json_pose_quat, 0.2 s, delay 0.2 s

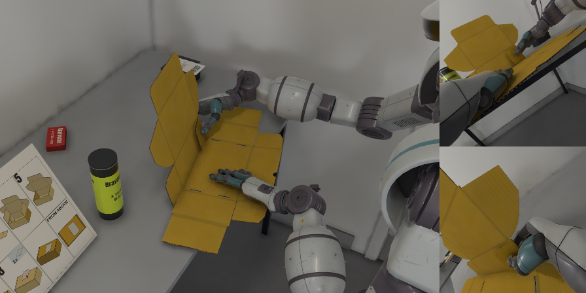R 761 -208 855, -25 93 -26, 96 22 -17, 1, tips 22 47 151, 29 70 152, 6 68 153. L 531 -79 744, 42 -5 -91, -90 9 -42, 31, tips 68 -130 91, 38 -177 120, 11 -185 131. Base. Camera 172 840 1810, 33 -68 -65, -88 -47 4
{"right": {"position": [0.761, -0.208, 0.855], "rotation": [0.515, -0.534, -0.585, -0.327], "gripper": 0.001, "thumb": [0.022, 0.047, 0.151], "index": [0.029, 0.070, 0.152], "middle": [0.006, 0.068, 0.153]}, "left": {"position": [0.531, -0.079, 0.744], "rotation": [0.140, -0.656, 0.724, -0.162], "gripper": 0.031, "thumb": [0.068, -0.130, 0.091], "index": [0.038, -0.177, 0.120], "middle": [0.011, -0.185, 0.131]}, "base": [0.000, 0.000, 0.000]}

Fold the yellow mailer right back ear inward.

{"right": {"position": [0.761, -0.215, 0.854], "rotation": [0.502, -0.561, -0.559, -0.347], "gripper": 0.000, "thumb": [0.025, 0.076, 0.139], "index": [0.030, 0.051, 0.145], "middle": [0.007, 0.051, 0.145]}, "left": {"position": [0.545, -0.065, 0.736], "rotation": [0.111, -0.625, 0.758, -0.149], "gripper": 0.018, "thumb": [0.072, -0.128, 0.091], "index": [0.038, -0.177, 0.119], "middle": [0.008, -0.176, 0.139]}}
